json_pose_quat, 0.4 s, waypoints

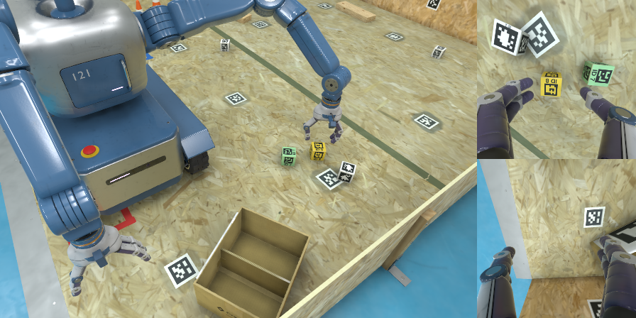R 558 -161 230, 0 0 -100, 0 100 0, 126, tips 0 -75 146, 12 74 147, -12 74 147. L 440 615 135, 0 0 -100, -61 -79 0, 72, tips 0 45 145, 12 -44 147, -12 -44 147. Camera 946 -107 881, -56 40 -72, 57 82 1
{"right": {"position": [0.558, -0.161, 0.230], "rotation": [0.000, 0.002, 1.000, -0.001], "gripper": 0.126, "thumb": [0.000, -0.075, 0.146], "index": [0.012, 0.074, 0.147], "middle": [-0.012, 0.074, 0.147]}, "left": {"position": [0.440, 0.615, 0.135], "rotation": [0.002, 0.947, -0.321, 0.002], "gripper": 0.072, "thumb": [0.000, 0.045, 0.145], "index": [0.012, -0.044, 0.147], "middle": [-0.012, -0.044, 0.147]}}

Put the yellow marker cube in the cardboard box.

{"left": {"position": [0.427, 0.641, 0.103], "rotation": [0.002, 0.945, -0.326, 0.001], "gripper": 0.073, "thumb": [0.000, 0.045, 0.146]}}
